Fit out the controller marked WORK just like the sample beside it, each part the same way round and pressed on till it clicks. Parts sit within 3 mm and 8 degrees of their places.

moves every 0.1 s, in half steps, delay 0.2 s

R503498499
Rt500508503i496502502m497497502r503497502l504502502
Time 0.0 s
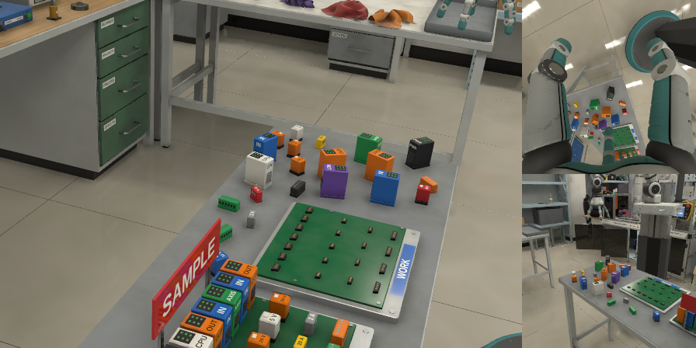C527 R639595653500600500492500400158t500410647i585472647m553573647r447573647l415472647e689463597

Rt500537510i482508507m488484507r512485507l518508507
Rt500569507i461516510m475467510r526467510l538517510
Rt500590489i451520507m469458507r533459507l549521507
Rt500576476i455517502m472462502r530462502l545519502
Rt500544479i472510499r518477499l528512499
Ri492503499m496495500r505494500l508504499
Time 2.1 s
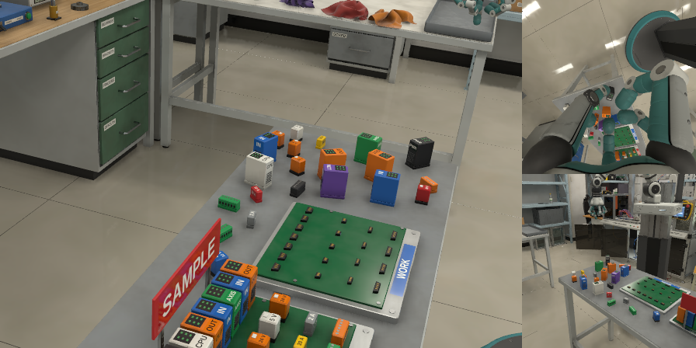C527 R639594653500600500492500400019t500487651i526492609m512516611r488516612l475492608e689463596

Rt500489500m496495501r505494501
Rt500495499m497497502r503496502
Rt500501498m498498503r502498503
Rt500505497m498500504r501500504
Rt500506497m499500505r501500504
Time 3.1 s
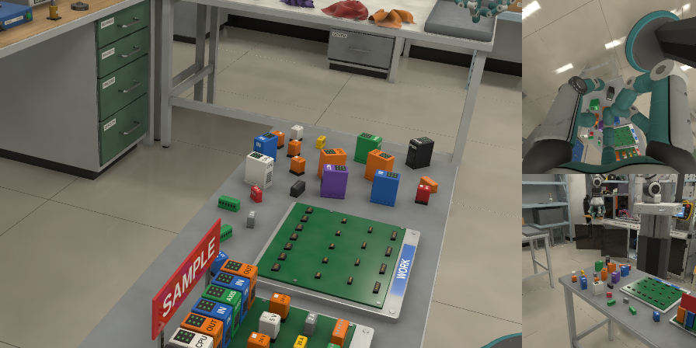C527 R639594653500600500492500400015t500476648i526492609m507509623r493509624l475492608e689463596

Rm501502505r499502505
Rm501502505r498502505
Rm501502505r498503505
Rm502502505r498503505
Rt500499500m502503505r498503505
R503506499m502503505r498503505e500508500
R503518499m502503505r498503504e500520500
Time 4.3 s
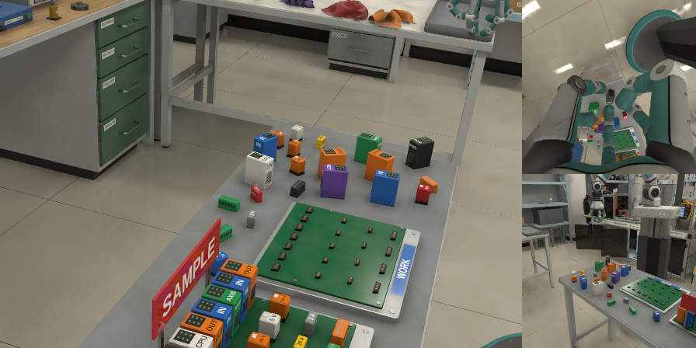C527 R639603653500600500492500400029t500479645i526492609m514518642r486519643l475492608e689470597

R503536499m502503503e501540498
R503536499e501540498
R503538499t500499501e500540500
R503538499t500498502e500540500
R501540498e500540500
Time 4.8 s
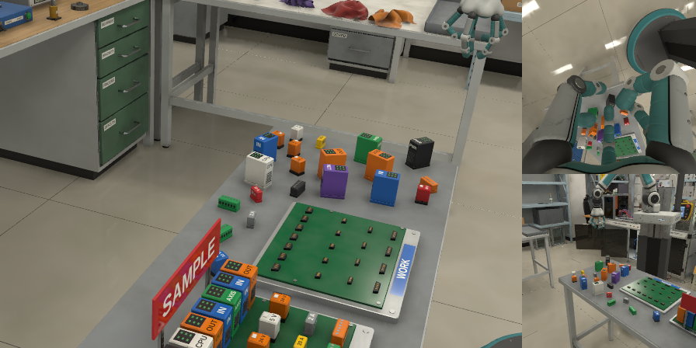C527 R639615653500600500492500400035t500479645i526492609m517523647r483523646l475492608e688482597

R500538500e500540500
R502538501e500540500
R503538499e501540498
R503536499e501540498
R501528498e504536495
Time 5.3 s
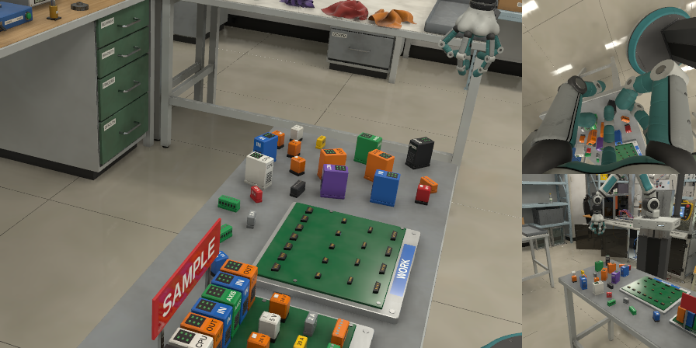C527 R639626653500600500492500400037t500477647i526492609m517523647r483523646l475492608e688493597

R500518500e505526493
hold
hold
hold
R503500499
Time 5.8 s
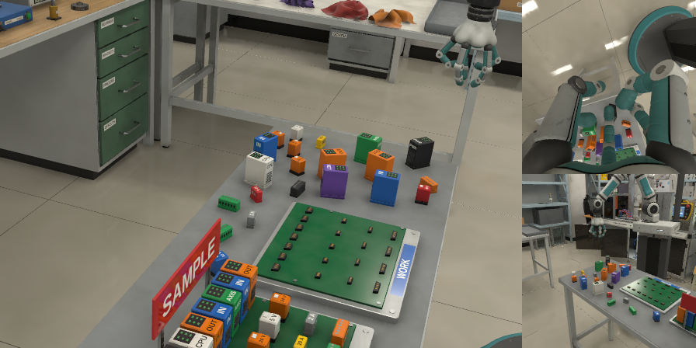C527 R639632653500600500492500400037t500477647i526492609m517523647r483523646l475492608e689501596

hold
R500498496
R494498482
R487502464500506500500
R475514440500516500500
R468528422500526500500
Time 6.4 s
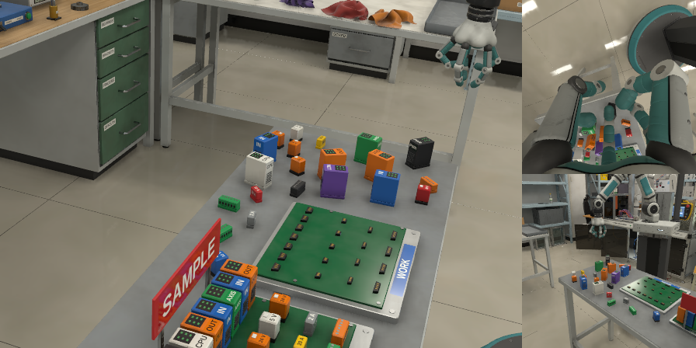C527 R638632650500600500491500400037t500477647i526492609m517523647r483523646l475492608e689500596

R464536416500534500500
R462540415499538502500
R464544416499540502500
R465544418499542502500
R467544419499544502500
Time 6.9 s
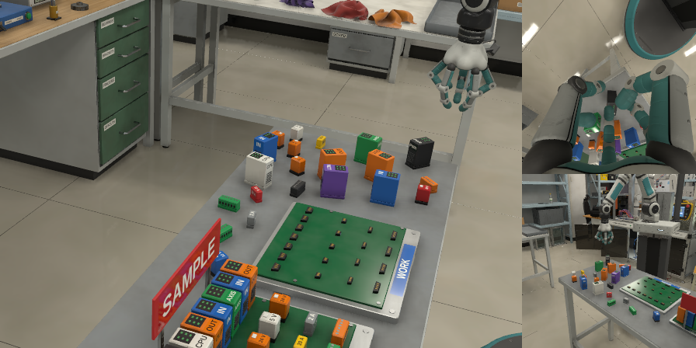C527 R628641629500600500463500407037t500477647i526492609m517523647r484523646l475492608e684501591

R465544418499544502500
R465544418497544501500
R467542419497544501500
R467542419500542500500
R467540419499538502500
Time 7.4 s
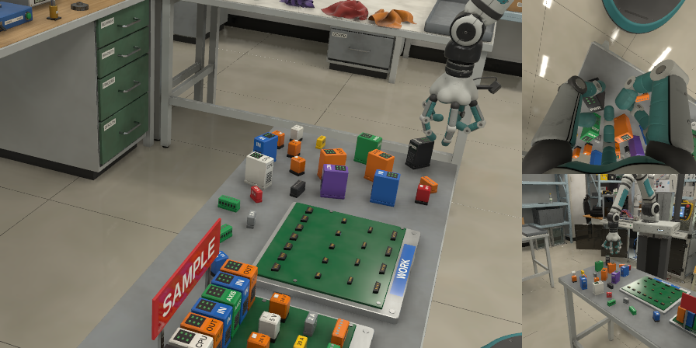C527 R618654606500600500428500431037t500477647i526492609m517523647r484523646l475492608e671505586

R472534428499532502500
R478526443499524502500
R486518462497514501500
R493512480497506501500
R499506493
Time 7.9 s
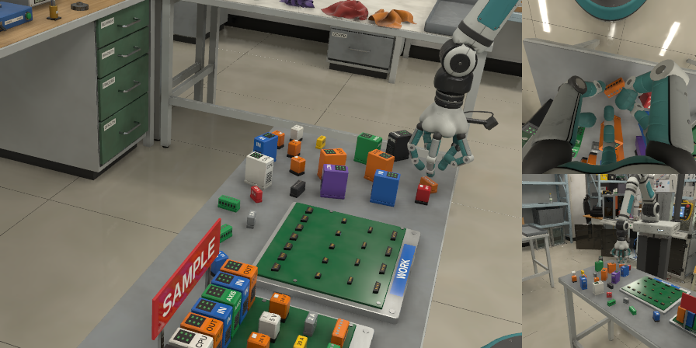C527 R610663586500600501411501455037t500477647i526492609m517523647r484523646l475492608e660511578

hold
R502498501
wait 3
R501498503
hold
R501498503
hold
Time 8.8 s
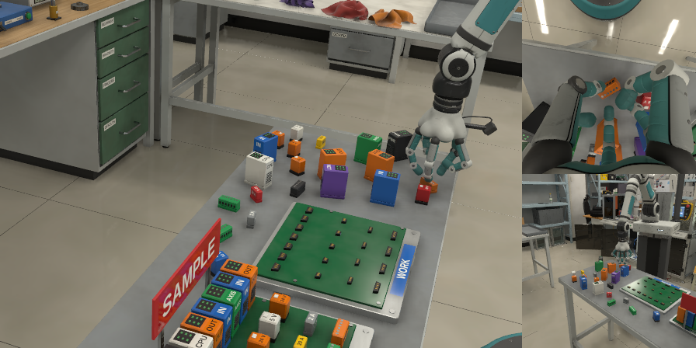C527 R609665584500600500410500456037t500477647i526492609m517523647r484523646l475492608e658513577

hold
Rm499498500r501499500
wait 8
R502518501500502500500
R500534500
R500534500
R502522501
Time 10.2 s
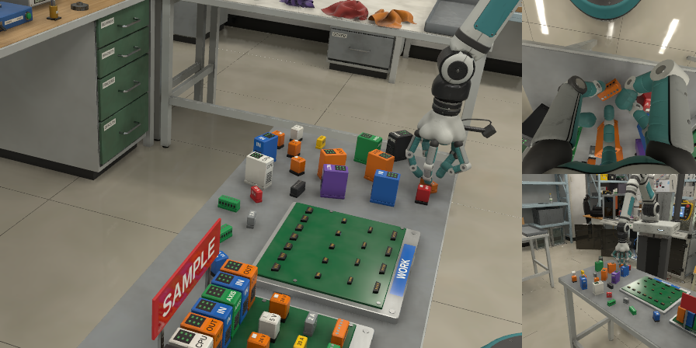C527 R609668584500600500410500457035t500477647i526492609m516521647r484522646l475492608e657514577

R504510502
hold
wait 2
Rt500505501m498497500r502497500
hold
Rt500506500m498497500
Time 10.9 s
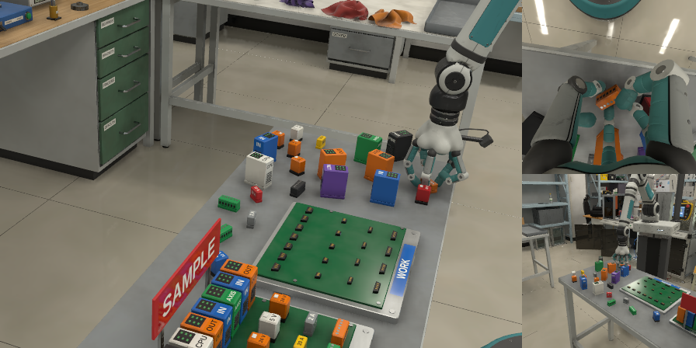C527 R609672584500600500410500457035t500477647i526492609m516521647r484522646l475492608e653517578

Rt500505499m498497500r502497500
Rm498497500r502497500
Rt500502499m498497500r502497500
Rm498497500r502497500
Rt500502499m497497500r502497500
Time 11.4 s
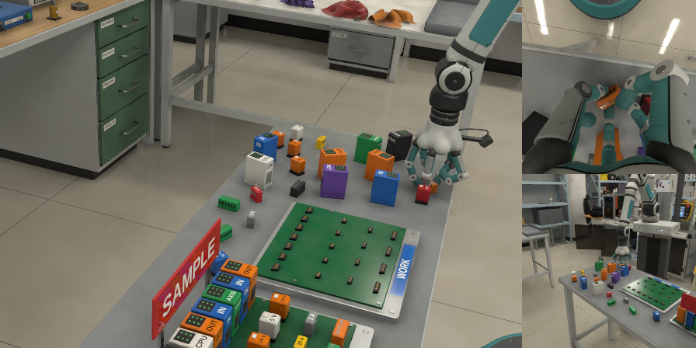C527 R609672584500600500410500457023t500485647i526492609m513518647r487518646l475492608e653517578

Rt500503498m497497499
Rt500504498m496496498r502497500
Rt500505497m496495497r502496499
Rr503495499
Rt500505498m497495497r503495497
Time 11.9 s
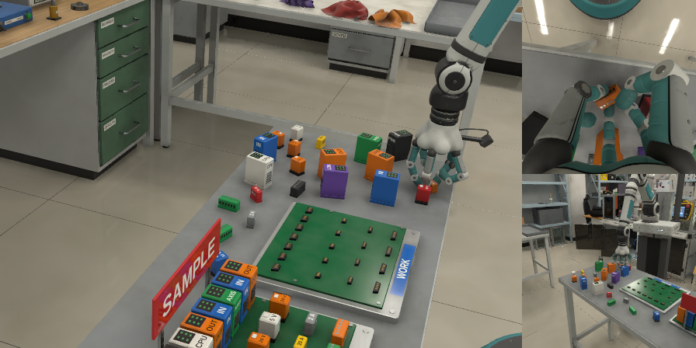C527 R609672584500600500410500457020t500485647i526492609m511516648r488516648l475492608e653517578

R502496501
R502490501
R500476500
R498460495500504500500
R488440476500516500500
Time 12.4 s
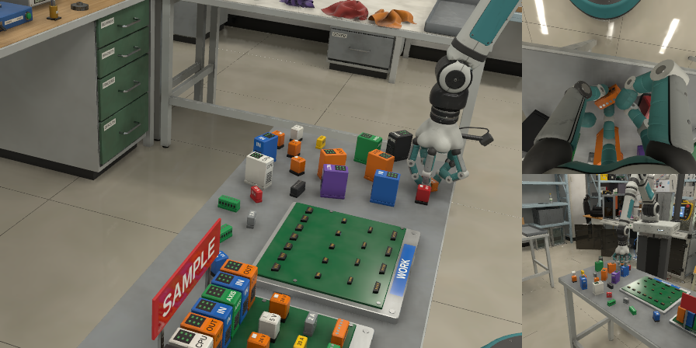C527 R609670584500600500410500457018t500485647i526492609m510515647r489515647l475492608e653517578

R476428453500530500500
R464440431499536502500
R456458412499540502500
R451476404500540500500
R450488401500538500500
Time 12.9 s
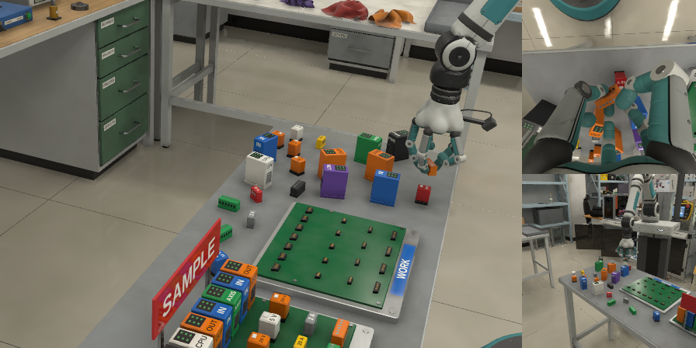C527 R602655572499600500402499479018t500485647i526492609m510515647r489515647l475492608e662509571

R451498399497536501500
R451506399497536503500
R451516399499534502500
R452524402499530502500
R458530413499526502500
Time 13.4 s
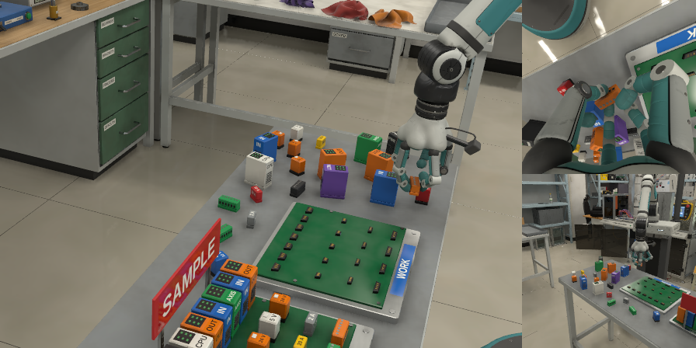C527 R587654543499600501401499516018t500485647i526492609m510515647r489515647l475492608e656515558

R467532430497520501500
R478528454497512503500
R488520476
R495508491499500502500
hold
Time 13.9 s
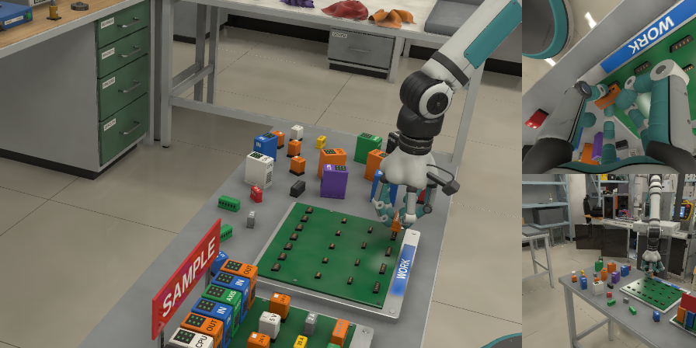C527 R578663524498600501406498534018t500485647i526492609m510515647r489515647l475492608e647527547

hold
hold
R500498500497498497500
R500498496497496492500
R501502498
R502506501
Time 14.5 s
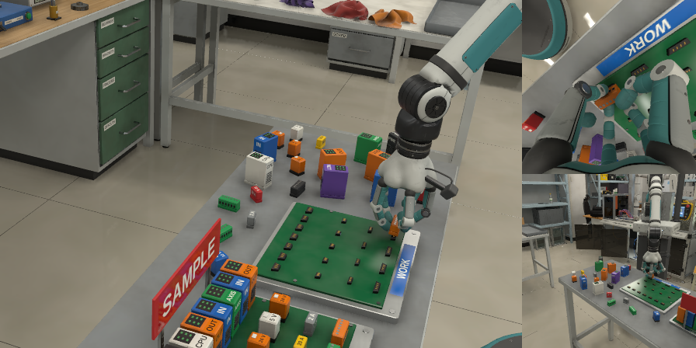C527 R577663523499600500406499533018t500485647i526492609m510515647r489515647l475492608e646528546

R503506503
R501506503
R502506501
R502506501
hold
